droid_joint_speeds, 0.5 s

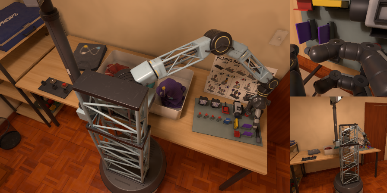R joints 47 68 -26 67 4 57 -69, 371 -745 78, -38 -5 -92, 92 11 -39, 152, tips 0 -93 175, 30 -25 119, 0 87 179, -30 -25 119. Torso joints 580. Base. Camera -507 -310 1181, 57 22 -79, 36 -93 0

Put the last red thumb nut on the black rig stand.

[0.02, -0.01, 0.00, 0.03, 0.00, -0.02, -0.02, 0.00, 0.000, 0.000, 0.000, 0.000, 0.000, 0.000, 0.000, 0.006, -0.001, 0.000, 0.000, 0.000, 0.000, 0.000, 0.000, 0.000]
